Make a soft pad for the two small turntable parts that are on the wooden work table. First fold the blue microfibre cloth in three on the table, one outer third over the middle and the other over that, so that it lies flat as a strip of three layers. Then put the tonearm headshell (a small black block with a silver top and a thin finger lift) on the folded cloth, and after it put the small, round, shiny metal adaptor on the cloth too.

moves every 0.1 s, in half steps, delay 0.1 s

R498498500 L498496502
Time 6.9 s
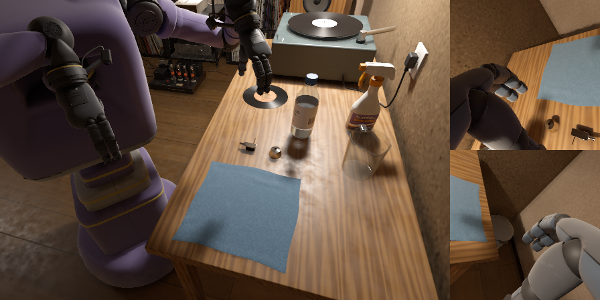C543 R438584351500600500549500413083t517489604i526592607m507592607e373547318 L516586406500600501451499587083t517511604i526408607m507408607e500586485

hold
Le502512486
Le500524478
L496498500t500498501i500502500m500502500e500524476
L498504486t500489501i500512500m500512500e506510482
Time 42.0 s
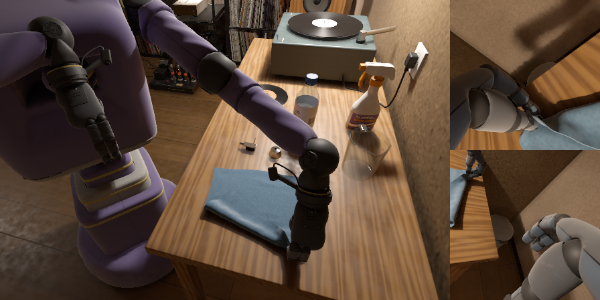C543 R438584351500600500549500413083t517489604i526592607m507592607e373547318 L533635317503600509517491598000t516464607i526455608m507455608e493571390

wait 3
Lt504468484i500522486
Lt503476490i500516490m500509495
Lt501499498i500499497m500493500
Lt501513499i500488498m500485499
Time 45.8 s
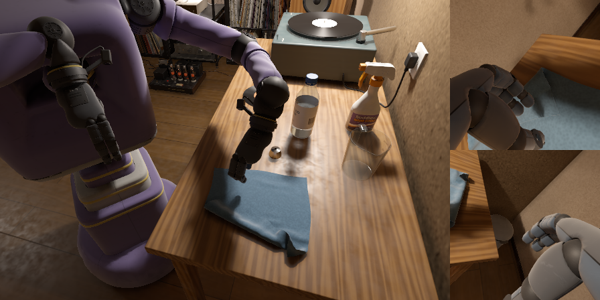C543 R438584351500600500549500413083t517489604i526592607m507592607e373547318 L508626363499600499551502586030t517482606i526437607m507437607e512585454

L494516510t500488500i500512500m500512500
L494520510498500502500t500496499i500503499m500501499
L496518510t501487496i500508497m500504498
L496510506t500497499i500503499m500502499
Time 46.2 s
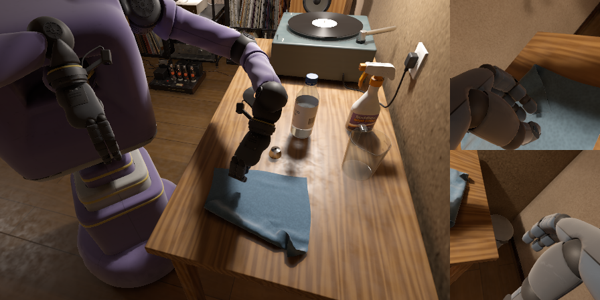C543 R438584351500600500549500413083t517489604i526592607m507592607e373547318 L508630365498600498551503586011t517472605i526445606m507445606e511586456

L496504504t501488497i500511497m500507499
Lt502483493i500515494m500508498
Lt502479490i500516492m500508497
Lt499505502i500498501m500497502
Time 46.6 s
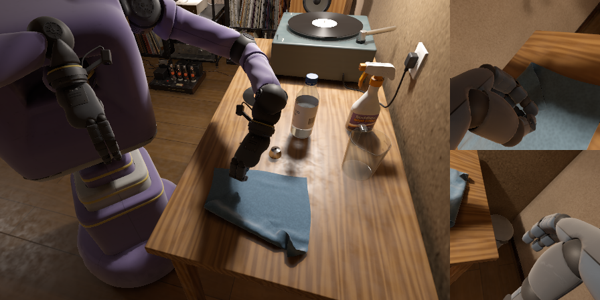C543 R438584351500600500549500413083t517489604i526592607m507592607e373547318 L508631365498600498551503586000t517461602i526454604m507454604e511586457

L498498500t499510504i500495503m500495503
L498508500
L496518500
L496526502
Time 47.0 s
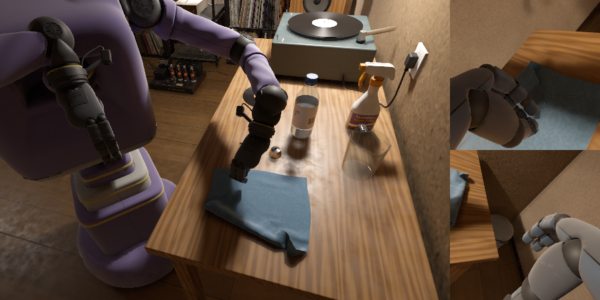C543 R438584351500600500549500413083t517489604i526592607m507592607e373547318 L507634365498600498551503586004t516470605i526450607m507450607e511587457

L498528502500502498500
L498524500
L496514500
hold
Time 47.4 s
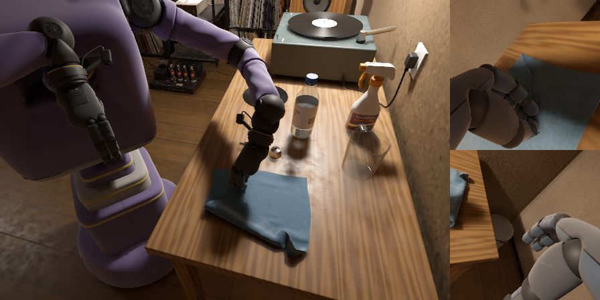C543 R438584351500600500549500413083t517489604i526592607m507592607e373547318 L507639365499600498552503585005t516470606i526450607m507450607e509589456

L498500502
Lt501500500
hold
L498500500t501506500i500495500m500495500
L492502492t501520500i500483500m500484500
L486502484t501536498i500472500m500472500
L484504480t502546495i500467501m500470501
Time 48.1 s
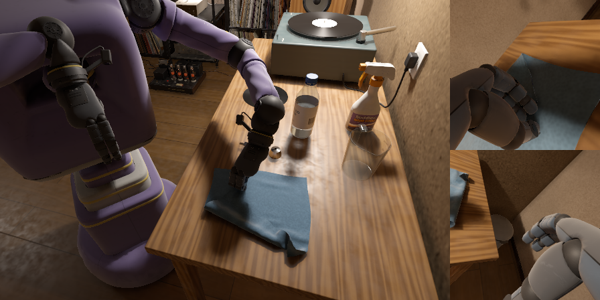C543 R438584351500600500549500413083t517489604i526592607m507592607e373547318 L507639364499600497552503585022t517478606i526440607m507440607e509590454

L486506482t502543491i500473499m500476500
L486506482t503534487m500483499
L484504480t501518491i500489498m500490498
L482502478t499494503i500493499m500493499
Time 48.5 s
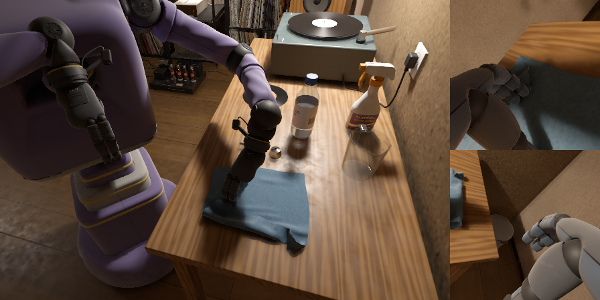C543 R438584351500600500549500413083t517489604i526592607m507592607e373547318 L504640359499600497552503586083t519525597i526411607m507411607e508592450

L484502480t497487507i500495499m500496499
L490500488t498487506
Lt499491504
Lt499492503i500501500m500502500
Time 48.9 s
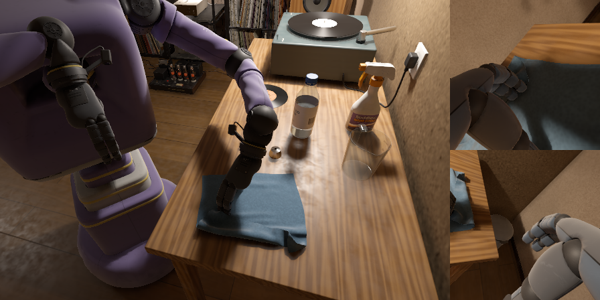C543 R438584351500600500549500413083t517489604i526592607m507592607e373547318 L502640356499600498552503586083t517517602i526405606m507405606e508593447

Lt499491503i500503501m500503501
Lt499491503
Lt499491503
Lt500492503
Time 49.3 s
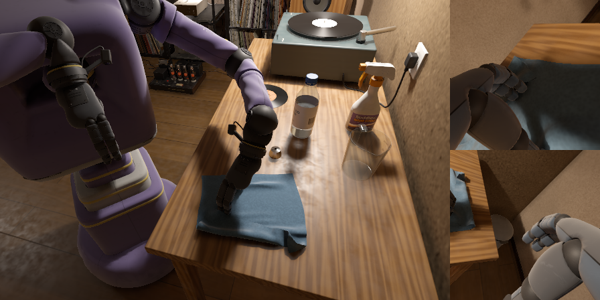C543 R438584351500600500549500413083t517489604i526592607m507592607e373547318 L502640356499600498552502586083t517514603i526407606m507407606e508593447

Lt500492503
hold
Lt500492503
hold
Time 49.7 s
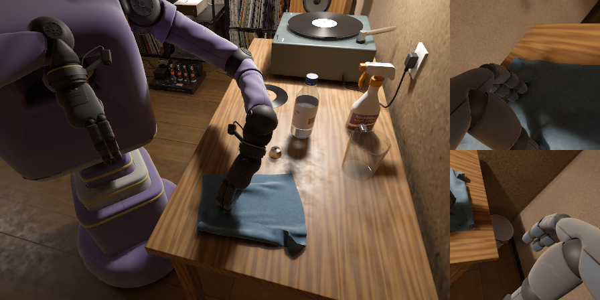C543 R438584351500600500549500413083t517489604i526592607m507592607e373547318 L502639356500600498552502586083t517512604i526408607m507408607e508593447

hold
R508508498500494498500t500506501i500493500m500493500e496490498 L496496502
R518518496498484498500t500511501i500488500m500488500e494482498 L498486504
R530530493496476498500t500511501i500488500m500488500e496496498 L502474504
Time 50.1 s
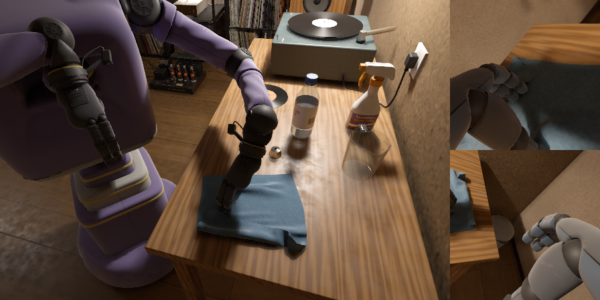C543 R440586351501600500552500415081t517492605i526589607m507589607e373545318 L502639356499600499552502585083t516508605i526408607m507408607e508592448

R538538493496470496500t500513500i500488500m500488500 L508464506t500501500
R544544493498466496500t500512500i500488500m500488500 L520470506500498500500t500505499
R544544491498466496500t500513500i500488500m500488500 L530480503500494500500
R544544493496468496500t500514500i500488500m500488500 L536490499t500504499
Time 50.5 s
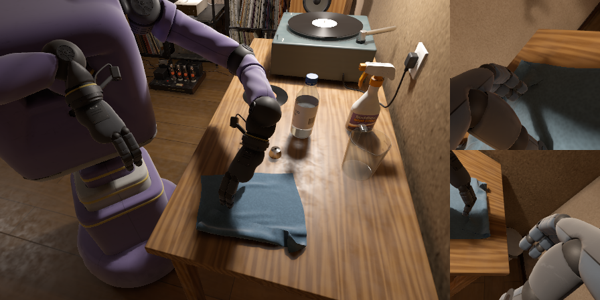C543 R449595349503600498570497429051t517507606i526573607m507573607e373549318 L505634357499600498551502586083t517508605i526408607m507408607e510590448

R544544493496468494500t500512500i500488500m500488500 L538494499498496500500
R546546493496466494500t500510500i500488500m500488500 L536494499498496500500
R548546491496466496500t500509500i500487500m500487500 L536494501500496500500
R558548495498468494500t500509500i500492500m500492500 L536494499500496500500
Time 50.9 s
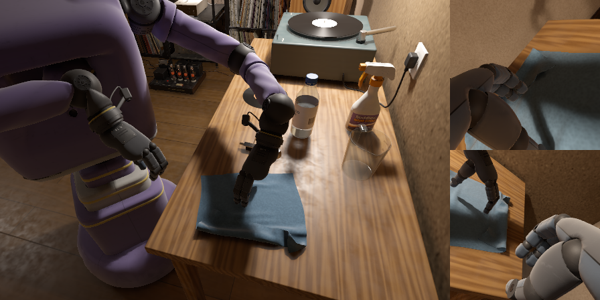C543 R459605347507600496585492448023t517520606i526559607m507559607e374555319 L514633357499600497548503588083t517511604i526408607m507408607e510589447

R570550497498468492500t500509500i500494500m500494500e522568524 L538496499500494500500
R576552499498468492500t500504500i500497500m500497500e525588534 L538496499500494500500
R576554499500470492500t500500499m500499500e531570541 L536498501500494500500
R576552497498470492500t500504498i500495498m500497499e537554549 L530508501
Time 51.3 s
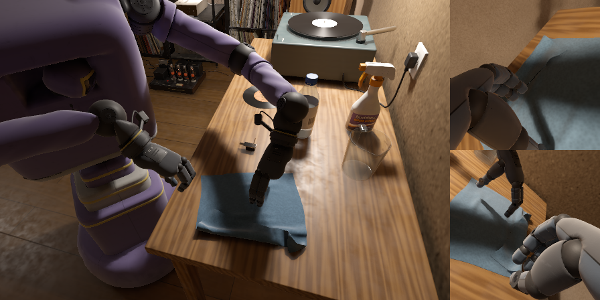C543 R475616346512599496595488470007t517529606i526551607m507551607e380569325 L523633356499600498544503590083t517511604i526408607m507408607e510588445

R572550497498470492500t500501500i500499500m500499500e541546555 L522518500
R556540499500478494500t500504499i500497498m500498499e537532549 L510520500
R536522499500486496500t501507498i500495498m500498499 L502514500
R516508502t500500501i500501500m500501500
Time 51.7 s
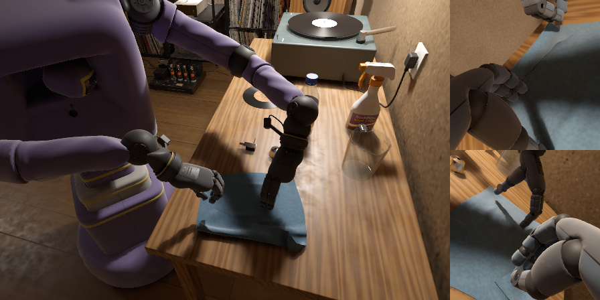C543 R489627345516599498598484488003t517531605i526549606m507549606e387575335 L527637356498600498543503590083t517511604i526408607m507408607e510590443

R502500500500498498500
L496498502
hold
hold
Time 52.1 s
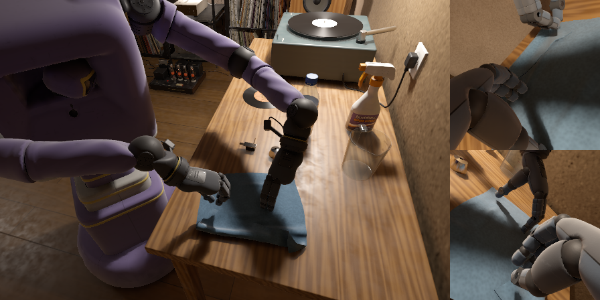C543 R491628345517599498598483490004t517531606i526550606m507550606e388576336 L527638356499600498543503590083t517511604i526408607m507408607e510590443

R498496502
R498500500
R498508498 L498500500
R500520492 L498504500
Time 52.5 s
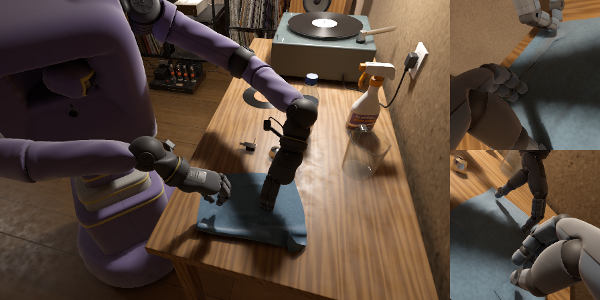C543 R491629345517599498598483490004t517530606i526550606m507550606e388576336 L527638357499600498543503590083t517511604i526408607m507408607e510590443

R502528488 L498506500
R502526488 L498506502
R500518492 L496504502
R498510496
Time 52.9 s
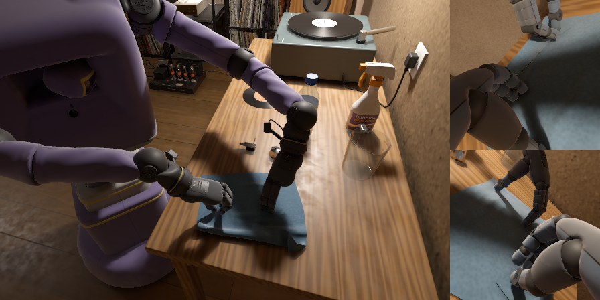C543 R492634342517599499598483490004t517530606i526550606m507550606e389578339 L527639356499600498543503590083t516511604i526408607m507408607e509590443

R496504498
L498500500t501500500
L498500500
Lt501500500
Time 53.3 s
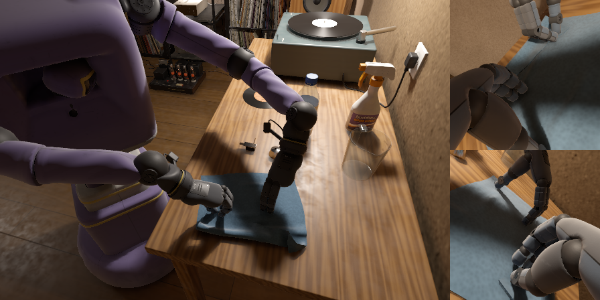C543 R492635342517599499598483490004t517531606i526550606m507550606e389579340 L527640356499600498543502590083t517511604i526408607m507408607e509591442

R496502500498500500500
R496506500t500499499
R496496502500500500500 L498496500500500500500
R496496500
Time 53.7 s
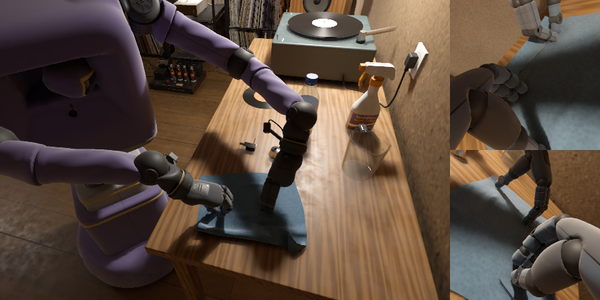C543 R492635342517599498598483490004t517531605i526550606m507550606e389579340 L527640356499600498543502590083t517511604i526408607m507408607e509590442

hold
L496496502
R496496502t500500501
hold
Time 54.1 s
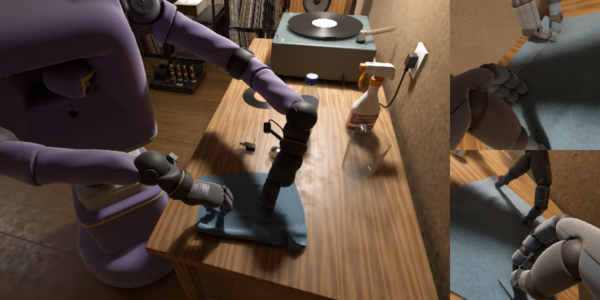C543 R492635342517599498598483490004t517530605i526550606m507550606e389579340 L527639356499600498543502590083t517511604i526408607m507408607e509590442

Rt500498501 Lt501499500
R496498502t500503499i500497499m500498500 L498498500
Rt500507498i500494498m500497499 L498500500
R496500502t500506498i500495498
Rt500503499i500497499m500499500 Lt500499500
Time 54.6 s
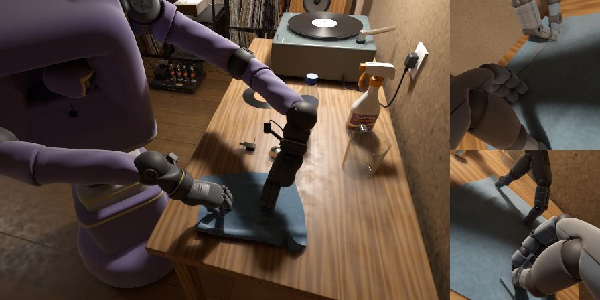C543 R492635342517599498598483490000t517535604i526547605m507547605e389579340 L527640356499600498543502590083t518511604i526408607m507408607e509591442

R492500502t500499500i500499500 L496500502
R486500502t500497501i500500501m500501501 Lt499501499
R480500504i500501501 L498500502t499502499
R476502506t500496501 Lt500504498
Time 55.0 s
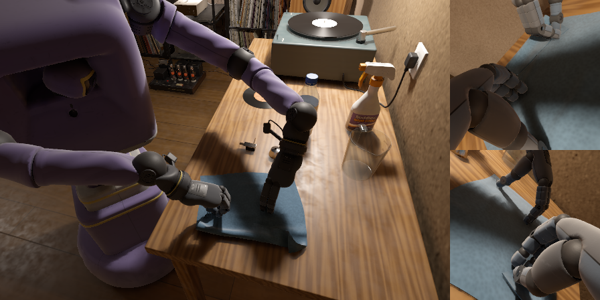C543 R490636342517598498598483490000t517535604i526547606m507547606e388579338 L527640356499600498543502590083t517512603i526408607m507408607e509591442

R472504506 Lt500504498
R470504507500500500500m500501500 Lt500502498
R470504507t500495502 L498500502t500501499
R474504506 Lt500498502
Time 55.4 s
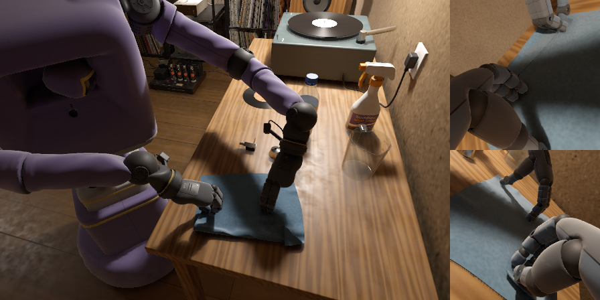C543 R485636344518598498598482490000t517536603i526548606m507548606e383580333 L527640356499600498543502590083t517515601i526408607m507408607e509591442

R482504504 Lt500497503
hold
L498500500t500496502m500501500
R494504500 Lt500494502
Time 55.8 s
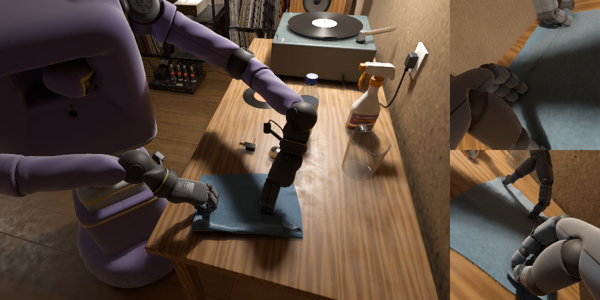C543 R484636344518598498598482490000t517537603i526548606m507548606e382581332 L527640357499600498543502590083t517515603i526408607m507408607e509591442

Lt500493502
Lt500493502
Lt500493502
Lt500494502
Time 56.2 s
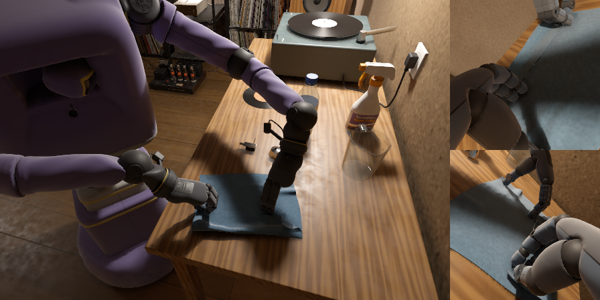C543 R484636344518598498598482490000t517537603i526548606m507548606e381581332 L527640356499600499543501590083t517512604i526408607m507408607e509591442

hold
Lt501494502
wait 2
L496504500
R492504500 L496506500
R484504502
R480504502 Lt500494502
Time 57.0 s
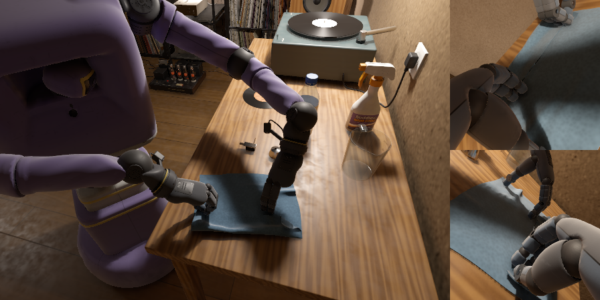C543 R483636344518598498598482490000t517537603i526548606m507548606e381581331 L527640356500600499543501590083t517512604i526408607m507408607e509590442

R478504500
R482504500
hold
R494504500 Lt500494502
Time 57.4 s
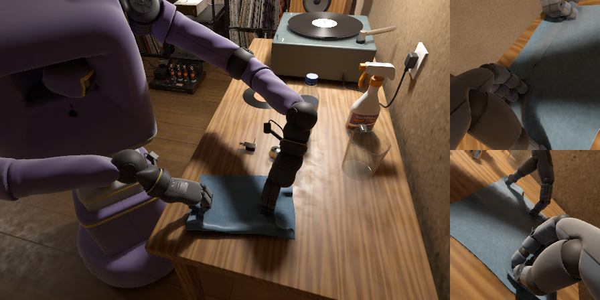C543 R480636344518598498598482490000t517537603i526548606m507548606e378581329 L527640356500600499543501590083t517511604i526408607m507408607e509590442

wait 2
Lt500494502
L496496502t500485502i500512500m500512500
L496478502t500486502
L500460492498496502500i500511500m500511500
L506446476496490500500t500491500i500511500m500511500
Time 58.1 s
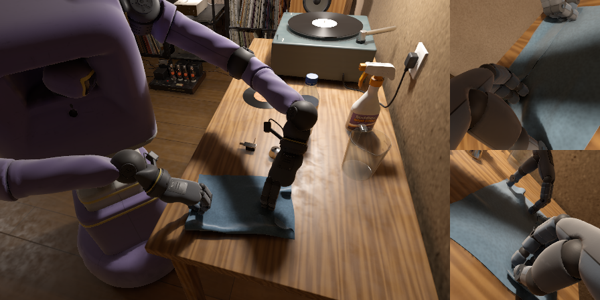C543 R480636344518598498598482490000t517537604i526548606m507548606e378581329 L527637356499600499543501590065t517499606i526418607m507418607e510589442

L511450462498482500500t499492499i500512500m500512500
L515460452498474502500t500491500i500511500m500511500
L517468448498470502500t500491499i500506499m500503499
L519468444498468500500t500498500i500503500m500503500
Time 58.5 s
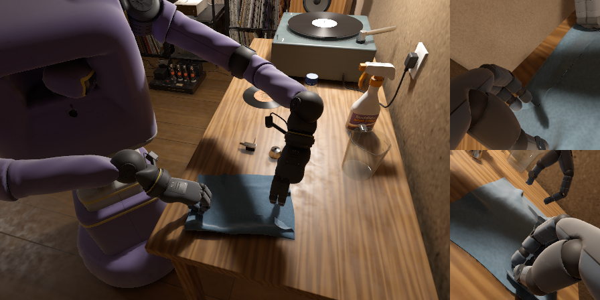C543 R480636344518598498598482490000t517537604i526548606m507548606e378581329 L531628347498600497529503596044t517490606i526430607m507430607e510587435

L517472450498472500500t500497499i500505499m500503499
L511480464498480500500t501488498i500512498m500507499
L506486480498488500500t500496500i500503500m500502500
L500492492t500503501i500497501m500497501
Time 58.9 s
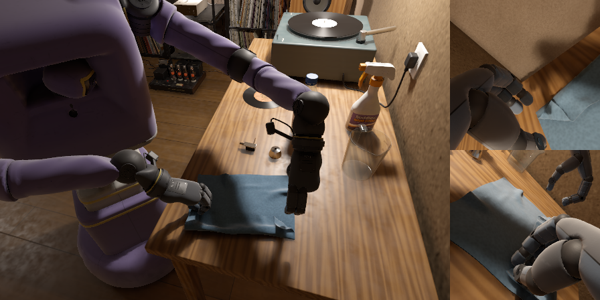C543 R480636344518598498598482490000t517537604i526548606m507548606e378581329 L534624338499600496511504599030t517482605i526437606m507437606e510586429

Lt499507501i500495501m500495501
hold
hold
hold
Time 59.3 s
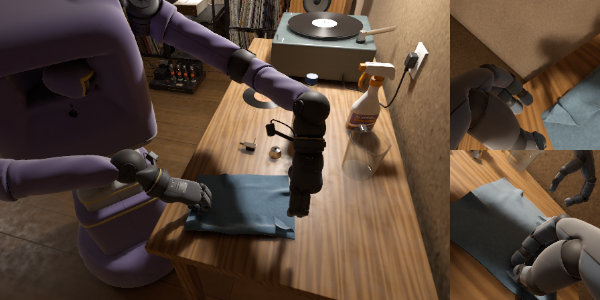C543 R480636344518598498598482490000t517537604i526548606m507548606e378581329 L535623337499600495510505599039t517487606i526432607m507432607e510586428

hold
L498498502
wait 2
L498498500
hold
L496498500500502500500t500505500i500495500m500495500
L490502498502510498500t500506500i500494500m500494500
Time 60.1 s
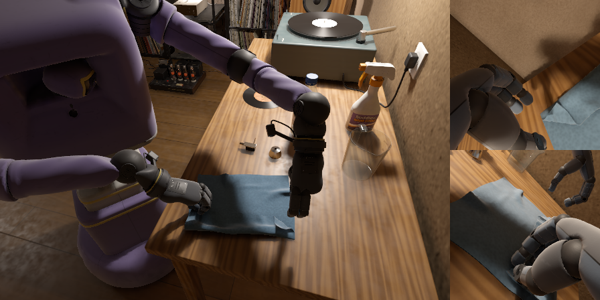C543 R480636344518598498598482490000t517537604i526548606m507548606e378581329 L535624337499600495510505599039t517487606i526432607m507432607e510586428

L484506496502520498500
L480510492502530498500
L478512492504536498500
L478514492504536498500
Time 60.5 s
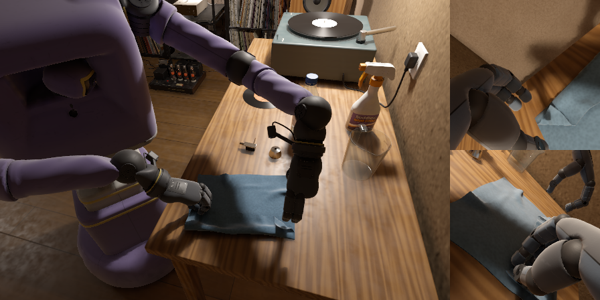C543 R480636344518598498598482490000t517537604i526548606m507548606e378581329 L532626336499600497527503596051t516493606i526427607m507427607e508585423

L480518492504534498500
L482528494502528498500
L484536496500518500500
L490530498500510500500
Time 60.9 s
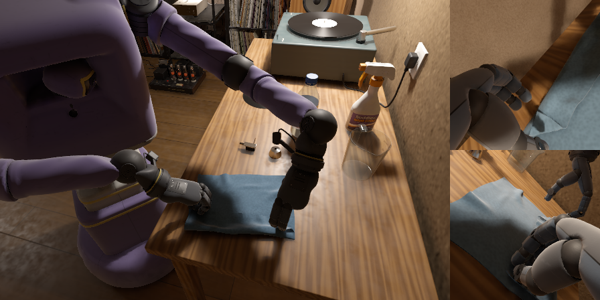C543 R480636344518598498598482490000t517537604i526548606m507548606e378581329 L528632334500600500548500588051t516493606i526427607m507427607e505585416

L496518500
L498506500
hold
hold
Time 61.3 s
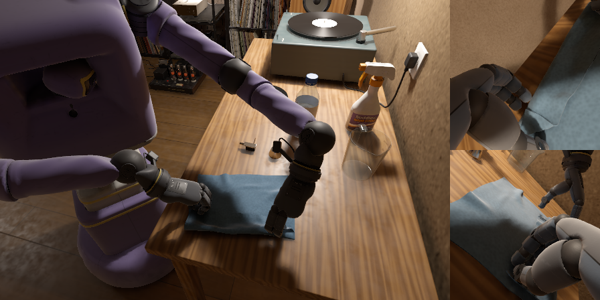C543 R480636344518598498598482490000t517537604i526548606m507548606e378581329 L528636334500600500551500586051t516493606i526427607m507427607e504586414

L496496502
hold
hold
L498496502t500495500i500505500m500505500
L498494502
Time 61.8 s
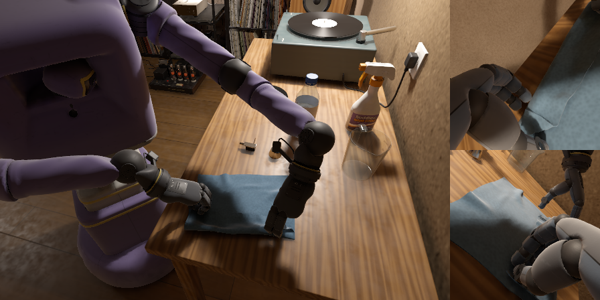C543 R480636344518598498598482490000t517537604i526548606m507548606e378581329 L528636334500600500551500586051t516493606i526427607m507427607e504586414

L500494504i500505500m500505500
Lt500496500i500505500m500505500
L498494502t500496500i500505500m500505500
Li500505500m500505500
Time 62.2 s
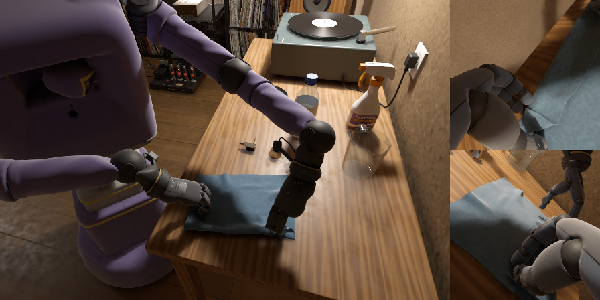C543 R480636344518598498598482490000t517537604i526548606m507548606e378581329 L528636335500600500551500586039t517488606i526433607m507433607e505586415

Lt500496500i500505500m500505500
Lt500496500i500505500m500505500
Lt500496500i500505500m500505500
Lt500495500i500505500m500505500
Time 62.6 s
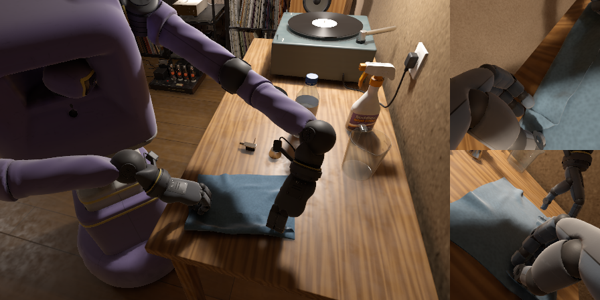C543 R480636344518598498598482490000t517537604i526548606m507548606e378581329 L528635334500600500551500586029t517483606i526439607m507439607e505586415

Lt500495500i500505500m500505500
Lt500495500i500505500m500505500
Lt500495500i500505500m500505500
Lt500495500i500505500m500505500
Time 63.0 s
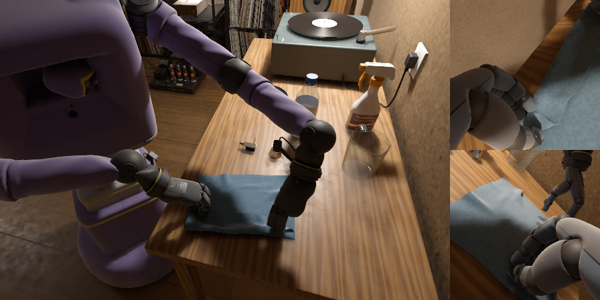C543 R480636344518598498598482490000t517537604i526548606m507548606e378581329 L528635334500600500551500586017t517478606i526445607m507445607e505586415

Lt500494500i500505500m500505500
Lt500494500i500505500m500505500
Lt500494500i500506500m500506500
Lt500494500i500506500m500506500
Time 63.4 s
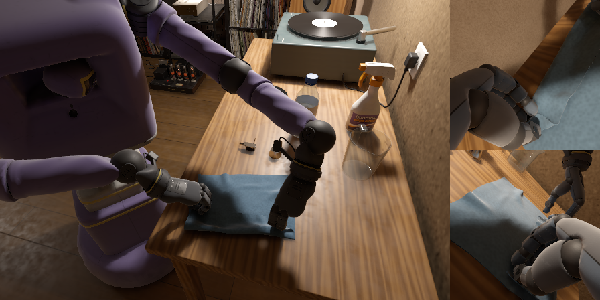C543 R480636344518598498598482490000t517537604i526548606m507548606e378581329 L528635334500600500551500586005t517472606i526451607m507451607e505586415

Lt500494500i500506500m500506500
Lt500494500i500506500m500506500
Lt500494500
Lt500493499
